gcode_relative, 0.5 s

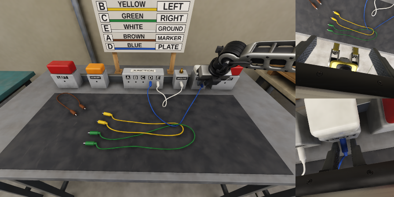R 588 -259 54, 50 0 -87, 0 -100 0, 24. L 431 107 430, 0 0 -100, 0 -100 0, 110. Base. Head 0 43. Camera 123 0 387, 73 0 -68, 0 -100 0

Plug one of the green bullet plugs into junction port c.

T1 G91 G1 X-31.0 Y12.6 Z31.1 A0.1 B-0.1 C2.3 S23.6
